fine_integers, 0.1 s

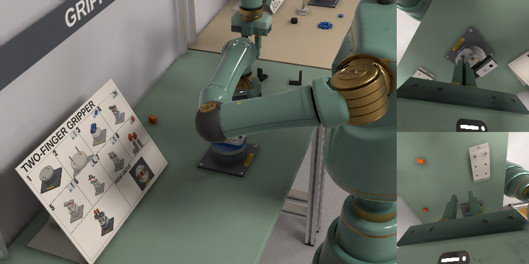R 438 -229 1073, 0 0 -100, -100 0 0, 26. L 389 12 993, 0 0 -100, 85 52 0, 4. Base. Camera -87 1283 1923, 35 -74 -58, -92 -39 -6
43827,-22894,107318,22193,-22196,-6,2623,38935,1174,99256,-15375,-27382,10,448,0,0,0

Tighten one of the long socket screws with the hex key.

43843,-22889,107303,22192,-22195,-8,2623,38984,1161,99712,-16084,-26966,12,0,9,-19,0
